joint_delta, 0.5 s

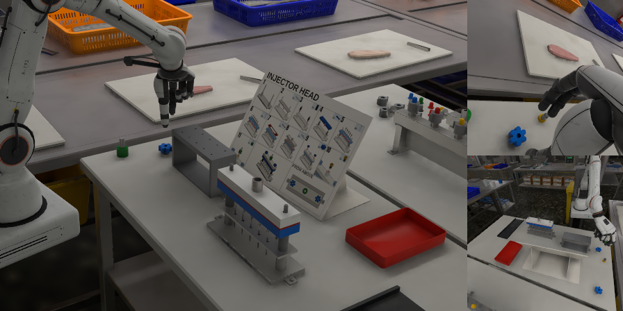R joints 0 15 110 34 43 -89, 625 113 986, -1 0 -100, 70 71 -1, 68, tips 21 22 177, 33 111 178, 9 111 178, -14 57 94, -30 55 85. Torso joints 531. Base. Camera -518 -1332 1811, 62 63 -46, 72 -69 4

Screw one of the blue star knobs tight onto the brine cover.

R494546519595442429501t500500500m500500500r499500500l500501499 B500500500
